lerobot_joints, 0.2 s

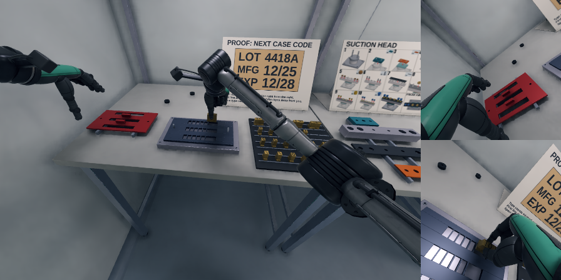R joints 79 10 -51 74 25 -92 51, 670 -36 61, 0 0 -100, 99 -17 0, 1, tips 15 36 125, 16 60 125, 7 45 63, -10 43 56, -22 42 51. L joints 86 73 -59 103 72 -59 22, 613 332 150, 24 -4 -97, -96 15 -24, 96, tips 15 12 123, 21 -106 124, 4 -106 125, -13 -107 122, -28 -104 102. Torso joints 180. Base. Camera 181 -4 373, 74 -4 -67, -5 -100 1
{"right_j1.pos": 79.0, "right_j2.pos": 9.9, "right_j3.pos": -50.7, "right_j4.pos": 74.5, "right_j5.pos": 25.1, "right_j6.pos": -92.3, "right_j7.pos": 51.3, "right_grip.pos": 1, "right_thumb_x.pos": 15.0, "right_thumb_y.pos": 35.8, "right_thumb_z.pos": 124.7, "right_index_x.pos": 15.6, "right_index_y.pos": 59.5, "right_index_z.pos": 125.2, "right_middle_x.pos": 6.6, "right_middle_y.pos": 44.9, "right_middle_z.pos": 62.7, "right_ring_x.pos": -10.0, "right_ring_y.pos": 43.3, "right_ring_z.pos": 55.7, "right_little_x.pos": -22.0, "right_little_y.pos": 42.1, "right_little_z.pos": 50.5, "left_j1.pos": 86.3, "left_j2.pos": 73.0, "left_j3.pos": -58.6, "left_j4.pos": 102.8, "left_j5.pos": 71.6, "left_j6.pos": -59.2, "left_j7.pos": 22.0, "left_grip.pos": 100, "left_thumb_x.pos": 15.1, "left_thumb_y.pos": 12.0, "left_thumb_z.pos": 123.1, "left_index_x.pos": 21.1, "left_index_y.pos": -105.7, "left_index_z.pos": 124.2, "left_middle_x.pos": 4.0, "left_middle_y.pos": -106.2, "left_middle_z.pos": 125.3, "left_ring_x.pos": -12.5, "left_ring_y.pos": -106.9, "left_ring_z.pos": 121.5, "left_little_x.pos": -28.1, "left_little_y.pos": -104.4, "left_little_z.pos": 102.2, "t1.pos": 180.0, "forward.pos": 0.0, "left.pos": 0.0, "turn_left.pos": 0.0}

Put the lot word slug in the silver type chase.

{"right_j1.pos": 78.6, "right_j2.pos": 11.3, "right_j3.pos": -51.6, "right_j4.pos": 75.9, "right_j5.pos": 26.0, "right_j6.pos": -92.1, "right_j7.pos": 52.2, "right_grip.pos": 0, "right_thumb_x.pos": 16.2, "right_thumb_y.pos": 49.7, "right_thumb_z.pos": 120.3, "right_index_x.pos": 17.6, "right_index_y.pos": 46.7, "right_index_z.pos": 120.2, "right_middle_x.pos": 6.5, "right_middle_y.pos": 44.9, "right_middle_z.pos": 62.7, "right_ring_x.pos": -10.1, "right_ring_y.pos": 43.5, "right_ring_z.pos": 55.6, "right_little_x.pos": -21.3, "right_little_y.pos": 41.2, "right_little_z.pos": 51.0, "left_j1.pos": 86.3, "left_j2.pos": 73.0, "left_j3.pos": -58.6, "left_j4.pos": 102.9, "left_j5.pos": 71.6, "left_j6.pos": -59.2, "left_j7.pos": 22.0, "left_grip.pos": 100, "left_thumb_x.pos": 15.1, "left_thumb_y.pos": 12.0, "left_thumb_z.pos": 123.1, "left_index_x.pos": 21.1, "left_index_y.pos": -105.7, "left_index_z.pos": 124.2, "left_middle_x.pos": 4.0, "left_middle_y.pos": -106.2, "left_middle_z.pos": 125.3, "left_ring_x.pos": -12.5, "left_ring_y.pos": -106.9, "left_ring_z.pos": 121.5, "left_little_x.pos": -28.1, "left_little_y.pos": -104.4, "left_little_z.pos": 102.2, "t1.pos": 180.2, "forward.pos": 0.0, "left.pos": 0.0, "turn_left.pos": 0.0}
